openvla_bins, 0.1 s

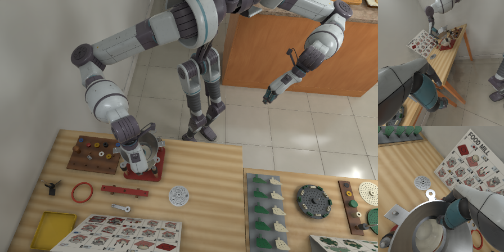R -211 164 1004, -12 21 97, 20 96 -18, 0, tips 22 50 153, 34 66 154, 8 66 155. L 407 -137 1116, -6 49 87, 79 -51 34, 23, tips 21 -28 153, 22 -88 154, 9 -54 93. Base. Camera 1113, 3 -50 -87

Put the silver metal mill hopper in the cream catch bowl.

128 130 131 128 128 128 0 128 128 128 128 128 128 128 128 128 128 128 128 128 128 128 50 128 128 128 128 128 128 128 128 128 128 128 128
